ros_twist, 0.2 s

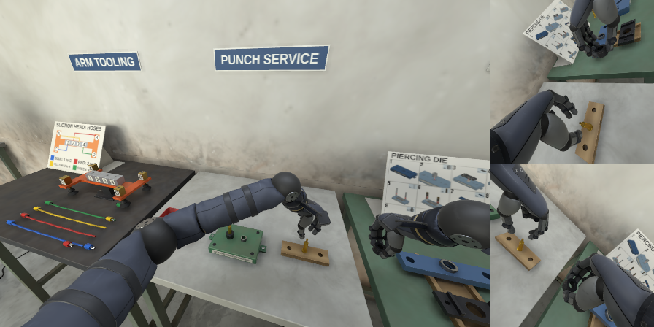R 474 -328 141, 0 0 -100, 100 -4 0, 19, tips 16 31 124, 21 65 125, 4 64 125, -13 60 122, -27 62 109. L 545 -165 107, -1 0 -100, -55 84 1, 30, tips 15 -24 124, 23 -69 125, 6 -69 125, -10 -41 66, -21 -39 60. Base. Camera 142 4 548, 89 5 -46, 6 -100 0

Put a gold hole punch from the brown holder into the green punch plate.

right_twist: {linear: {x: 0.000, y: 0.000, z: 0.000}, angular: {x: 0.00, y: 0.00, z: 0.00}}
right_gripper: {position: 0.004}
right_thumb: {thumb_x: 0.000, thumb_y: 0.000, thumb_z: 0.000}
right_index: {index_x: 0.000, index_y: 0.000, index_z: 0.000}
right_middle: {middle_x: 0.000, middle_y: 0.000, middle_z: 0.000}
right_ring: {ring_x: 0.000, ring_y: 0.000, ring_z: 0.000}
right_little: {little_x: 0.000, little_y: 0.000, little_z: 0.000}
left_twist: {linear: {x: 0.000, y: -0.004, z: -0.027}, angular: {x: 0.00, y: 0.00, z: 0.00}}
left_gripper: {position: 0.030}
left_thumb: {thumb_x: 0.000, thumb_y: 0.000, thumb_z: 0.000}
left_index: {index_x: 0.000, index_y: 0.000, index_z: 0.000}
left_middle: {middle_x: 0.000, middle_y: 0.000, middle_z: 0.000}
left_ring: {ring_x: 0.000, ring_y: 0.000, ring_z: 0.000}
left_little: {little_x: 0.000, little_y: 0.000, little_z: 0.000}
cmd_vel: {linear: {x: 0.000, y: 0.000}, angular: {z: 0.00}}
